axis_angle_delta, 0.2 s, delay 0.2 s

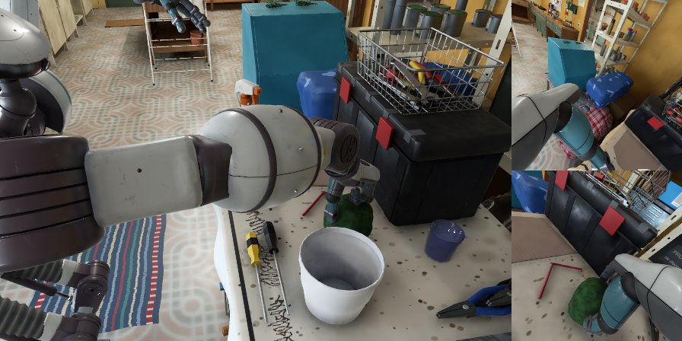R 870 -244 94, -1 0 -100, 92 39 0, 50, tips 21 13 153, 22 112 155, 8 54 84. L 571 299 365, 59 -47 -65, -48 -86 17, 119, tips 21 13 152, 30 -130 154, 6 -130 154. Camera 557 -824 648, 14 80 -58, 99 -17 0

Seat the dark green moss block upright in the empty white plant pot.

right position: 0.0 0.0 2.3; rotation: -0.20 -0.98 0.03 0.5; gripper: 3.5; thumb: 0.1 1.7 -0.2; index: 0.1 -1.6 0.0; middle: 0.0 0.0 -0.4
